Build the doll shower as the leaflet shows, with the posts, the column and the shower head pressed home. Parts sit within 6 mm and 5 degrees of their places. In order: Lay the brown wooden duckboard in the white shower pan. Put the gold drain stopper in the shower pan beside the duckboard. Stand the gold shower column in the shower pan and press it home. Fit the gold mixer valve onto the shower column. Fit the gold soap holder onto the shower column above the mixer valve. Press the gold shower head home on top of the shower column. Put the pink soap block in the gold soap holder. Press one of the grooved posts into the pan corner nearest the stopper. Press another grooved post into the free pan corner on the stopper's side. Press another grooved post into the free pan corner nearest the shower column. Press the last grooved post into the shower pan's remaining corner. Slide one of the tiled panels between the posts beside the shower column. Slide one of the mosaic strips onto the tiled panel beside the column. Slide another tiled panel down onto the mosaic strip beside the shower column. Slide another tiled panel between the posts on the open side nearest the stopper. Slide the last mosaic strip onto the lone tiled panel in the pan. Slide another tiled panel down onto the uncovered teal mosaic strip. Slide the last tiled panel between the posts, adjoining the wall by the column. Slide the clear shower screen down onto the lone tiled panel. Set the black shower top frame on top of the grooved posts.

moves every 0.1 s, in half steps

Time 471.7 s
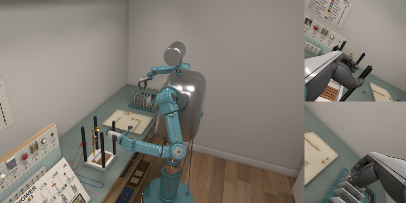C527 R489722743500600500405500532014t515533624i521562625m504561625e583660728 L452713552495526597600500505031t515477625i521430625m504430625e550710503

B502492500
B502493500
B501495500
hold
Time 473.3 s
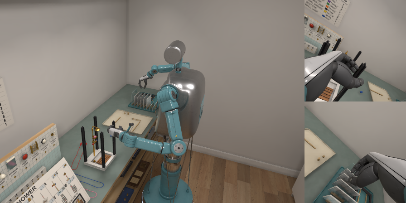C527 R489722750500600499405500532014t515533624i521562625m504561625e583660736 L453713559495526596600500505031t515477625i521430625m504430625e551710511

B501496499
B501496500
B501497500
B500498500
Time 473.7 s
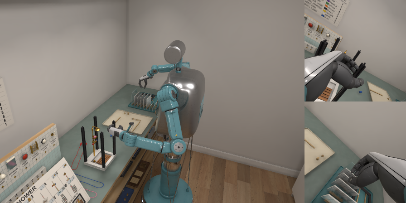C527 R490722752500600499405500532014t515533624i521562625m504561625e583660737 L453713561495526596600500505031t515477625i521430625m504430625e551710513

hold
hold
hold
hold
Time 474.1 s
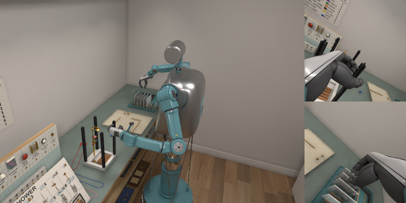C527 R490722752500600499405500532014t515533624i521562625m504561625e584660738 L453713561495526597600500505031t515477625i521430625m504430625e551710513

E496502
E477508
E447518
E414529
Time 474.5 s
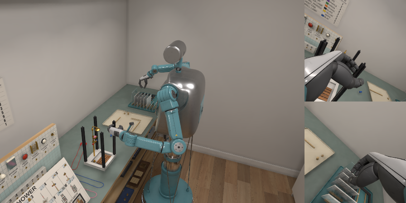C527 R490722752500600499405500532014t515533624i521562625m504561625e584660738 L453713561495526597600500505031t515477625i521430625m504430625e551710513

E388538
E377542
E382541
E402533
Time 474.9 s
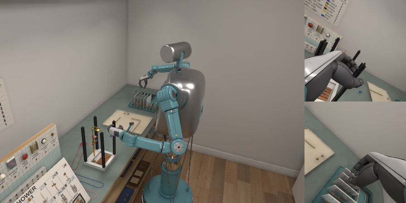C527 R490722752500600499405500532014t515533624i521562625m504561625e584660738 L453713561495526597600500505031t515477625i521430625m504430625e551710513

E435522
hold
hold
hold
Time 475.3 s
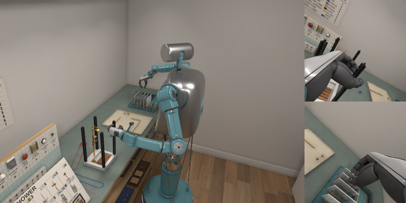C527 R490722752500600499405500532014t515533624i521562625m504561625e584660738 L453713561495526597600500505031t515477625i521430625m504430625e551710513

hold
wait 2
L499500497
L499500493
L505500487
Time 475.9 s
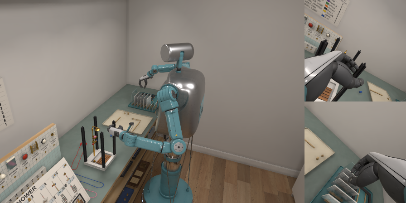C527 R490722752500600499405500532014t515533624i521562625m504561625e584660738 L453713561495526597600500505031t515477625i521430625m504430625e551710512

L513500484
L526500482
L535500482
L544500483
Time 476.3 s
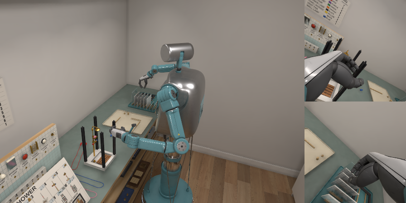C527 R490722752500600499405500532014t515533624i521562625m504561625e583660738 L458713557495526596600500505031t515477625i521430625m504430625e556708513

L548500483
L547500480
L544500483
L534498487
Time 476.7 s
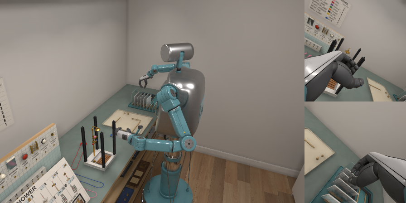C527 R490722752500600499405500532014t515533624i521562625m504561625e584660738 L467713553495526596600500505031t515477625i521430625m504430625e566705515

L524500490
L512500495
hold
L500500500
hold
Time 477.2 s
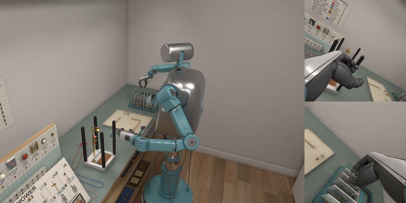C527 R490722752500600499405500532014t515533624i521562625m504561625e584660738 L471713552495526596600500505031t515477625i521430625m504430625e569703516

hold
R502506501
R504516502i500499500m500499500
R509530505501500503500
R511540508
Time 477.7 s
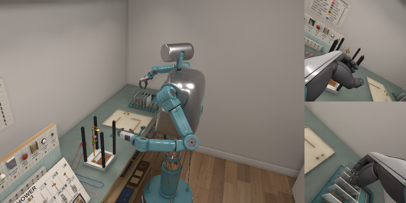C527 R490725753500600500405500532013t515533624i521561626m504561625e584660737 L471713552495526597600500505031t515477625i521430625m504430625e568703516

R513546509503500504500t500501500
R512552507m500501501
R514554508503500504500i500499500m500500501
R513554509m500499500
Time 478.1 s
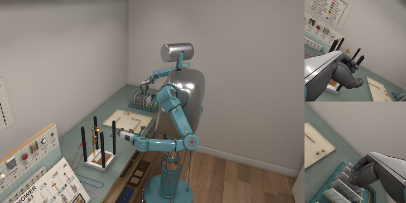C527 R493736755497600501405497532012t515533624i521561625m504561626e585663737 L471713552495526597600500505031t515477625i521430625m504430625e568703516

R511550508501500503500
R509542505501500503500
R505532503
R504526502
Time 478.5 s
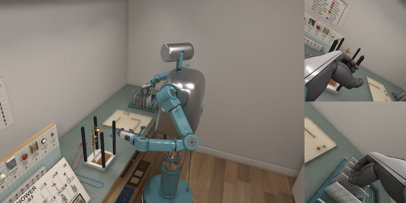C527 R495745756496600501405495532011t515533624i521560625m504560625e584667736 L471713552495526596600500505031t515477625i521430625m504430625e568703516

R502518501
R502510501
hold
hold
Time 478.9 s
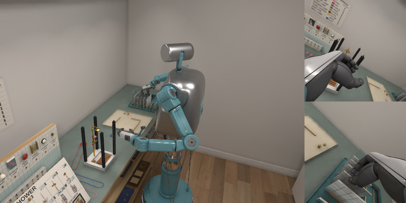C527 R495747756496600502405495532011t515533624i521560625m504560625e584668736 L471713552495526597600500505031t515477625i521430625m504430625e568703516

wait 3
R497502501
R496506500
R496510500
R498510499
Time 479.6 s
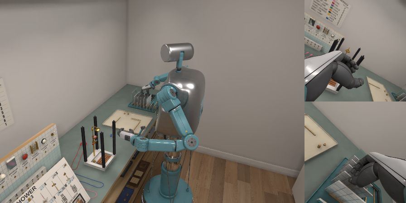C527 R495748756496600502405495532011t515533624i521560625m504560625e583669735 L471713552495526597600500505031t515477625i521430625m504430625e568703516

R500510500
R502512501
R502512501
R500512500
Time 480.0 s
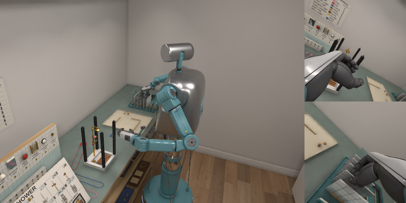C527 R495751756496600502405495532011t515533624i521560625m504560625e583671735 L471713552495526597600500505031t515477625i521430625m504430625e568703516

R498510499
R500510500
R500508500
hold
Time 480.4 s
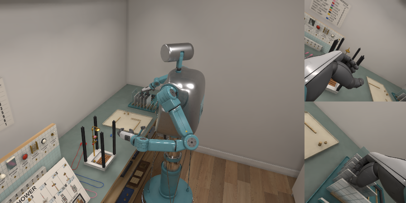C527 R495753756495600502405495532011t515533624i521560625m504560625e582672734 L471713552495526597600500505031t515477625i521430625m504430625e568703516

R500502500
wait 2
Rt500505500i500495500m500495500
hold
Rt500505500i500494500m500495500
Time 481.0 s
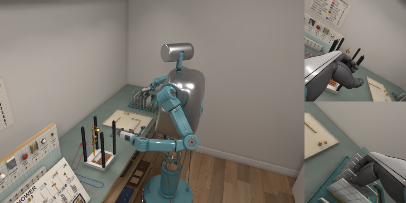C527 R495753756496600502405495532005t515536625i521557626m504557625e582673734 L471713552495526597600500505031t515477625i521430625m504430625e568703516

Rt500505500i500494500m500495500
Rt500502500m500495500
Rt501509496i500494497m500498498
Rt502519492i499489494m501496497
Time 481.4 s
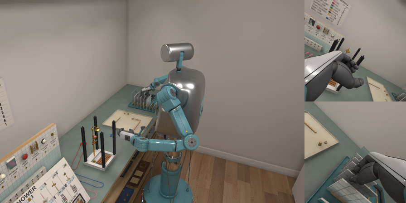C527 R495753756495600502405495532001t515537625i521553626m504553626e582672734 L471713552495526597600500505031t515477625i521430625m504430625e568703516

Rt503528487i499485491m501494495
Rt503525488
Rt502524489m500492496
Ri494485493m500493497
